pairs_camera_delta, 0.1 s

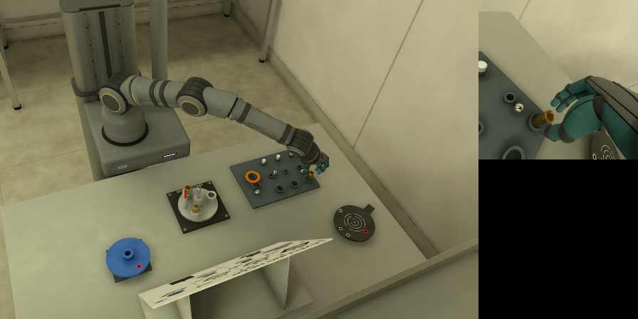R 236 39 1373, -12 66 75, 90 -25 36, 29, tips 12 19 105, 20 61 105, 6 61 106. Base. Camera 1085, 12 -65 -75

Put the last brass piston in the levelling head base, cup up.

position x=+0 y=+5 z=+6 rotation rx=+0.0 ry=+0.0 rz=-0.1 grip=+1 thumb thumb_x=+0 thumb_y=+0 thumb_z=+0 index index_x=+0 index_y=+0 index_z=+0 middle middle_x=+0 middle_y=+0 middle_z=+0 | base forward=+0 left=+0 turn_left=+0.0
